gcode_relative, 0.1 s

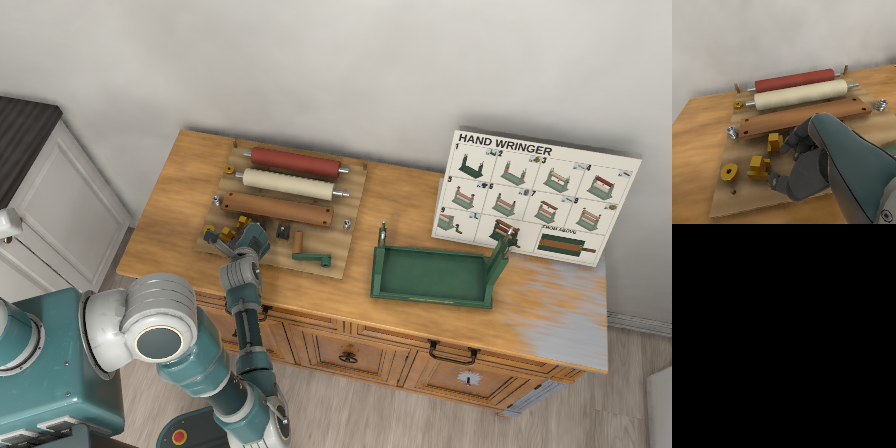R 420 -268 68, 54 38 -75, 57 -82 -1, 17, tips 15 24 125, 15 69 125, 6 44 74, -10 40 66, -22 39 59. Base. Camera -254 -348 1256, 47 -12 -88, -29 -96 -2

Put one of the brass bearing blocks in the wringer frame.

G91 G1 X4.3 Y2.0 Z0.7 A-0.7 B1.6 C3.6 S17.5
